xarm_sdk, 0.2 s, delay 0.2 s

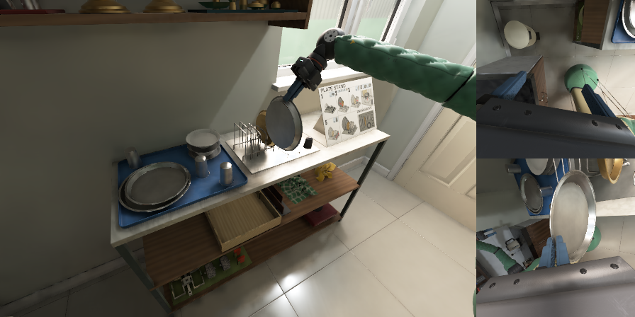R 739 -320 326, -16 65 -74, 18 -72 -67, 5. L 444 528 310, 0 0 -100, 0 -100 0, 110. Base. Camera 144 -18 570, 77 -16 -62, -21 -98 0
right.set_servo_cartesian([738.5, -320.2, 326.4, -138.1, -0.1, 14.3])
right.set_gripper_position(42)
left.set_servo_cartesian([444.1, 528.0, 309.8, -180.0, 0.1, 0.0])
left.set_gripper_position(850)
base.move(0.0, 0.0, 0.0)

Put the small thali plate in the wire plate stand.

right.set_servo_cartesian([744.6, -323.4, 324.2, -138.0, -0.3, 13.9])
right.set_gripper_position(0)
left.set_servo_cartesian([443.6, 528.5, 309.7, -179.9, 0.1, 0.0])
